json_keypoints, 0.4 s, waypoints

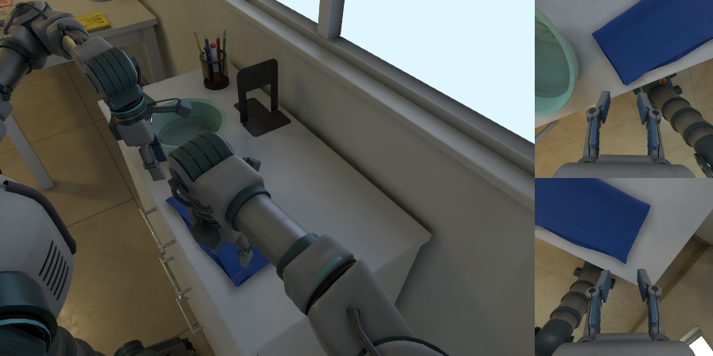R 349 -111 965, 11 5 -99, 44 -90 1, 43. L 346 159 964, 12 -6 -99, -50 -86 -1, 44. Camera 189 -444 1499, 41 57 -71, 80 -60 -2
{"right": {"points": [335.4, -117.0, 1084.5, 334.7, -83.0, 965.1, 362.7, -139.8, 965.5]}, "left": {"points": [331.2, 165.9, 1082.4, 330.1, 131.1, 963.2, 362.2, 186.4, 963.9]}}

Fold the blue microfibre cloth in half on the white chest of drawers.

{"right": {"points": [326.8, -116.1, 1133.0, 339.3, -80.8, 1014.6, 354.7, -142.3, 1014.9]}, "left": {"points": [323.1, 164.3, 1130.4, 334.1, 127.7, 1012.2, 353.3, 188.7, 1012.5]}}
